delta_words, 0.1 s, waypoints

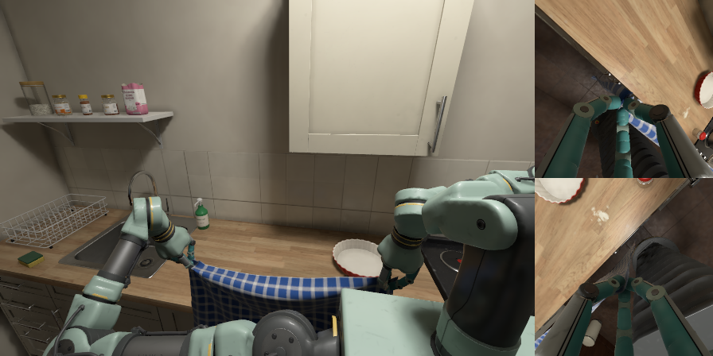R 293 480 473, 0 98 18, 3 18 -98, 1, tips 0 -8 148, 3 6 148, -9 6 149. L -258 496 596, 17 91 38, 44 -42 80, 4, tips 0 7 147, 11 -6 147, -8 -7 147. Camera 786, -1 37 93, 100 3 0

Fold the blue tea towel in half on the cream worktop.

R right 20 away 90 tipaway 5 open 10t500517490i481485486m520487487 L right 20 away 90 tipaway 1 close 2t500486492i481510489m517512488
